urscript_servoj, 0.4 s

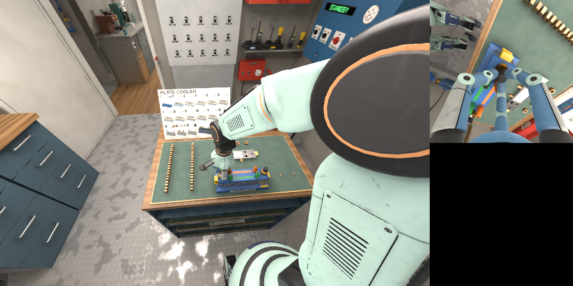R joints -22 13 124 -2 39 23, 360 148 130, 0 0 -100, 100 1 0, 14, tips 0 -15 146, 13 7 146, -13 7 147. Torso joints 321. Base. Head -5 49. Camera 46 204 680, 66 -5 -75, -8 -100 0
servoj([-0.3914, 0.2352, 2.1569, -0.0394, 0.6860, 0.4077])
rq_move(230)
set_thumb([0.000, -0.015, 0.146])
set_index([0.013, 0.007, 0.146])
set_middle([-0.013, 0.007, 0.147])
set_torso([0.321])
set_base([0.000, 0.000, 0.0000])
set_head([-0.0798, 0.8490])

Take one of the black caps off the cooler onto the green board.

servoj([-0.3986, 0.2046, 2.1148, -0.0367, 0.7586, 0.4108])
rq_move(255)
set_thumb([0.000, -0.007, 0.142])
set_index([0.002, 0.001, 0.140])
set_middle([-0.001, 0.000, 0.140])
